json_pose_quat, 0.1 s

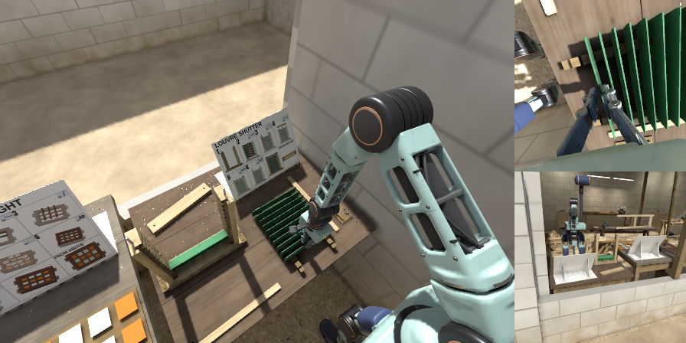R 381 -66 77, -2 0 -100, 100 -1 -2, 12. Base. Camera 225 285 948, 50 -34 -79, -55 -83 1
{"arm": {"position": [0.381, -0.066, 0.077], "rotation": [0.004, -0.709, -0.705, 0.007], "gripper": 0.012}, "base": [0.000, 0.000, 0.000]}

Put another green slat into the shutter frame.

{"arm": {"position": [0.381, -0.065, 0.065], "rotation": [0.003, -0.709, -0.705, 0.006]}}
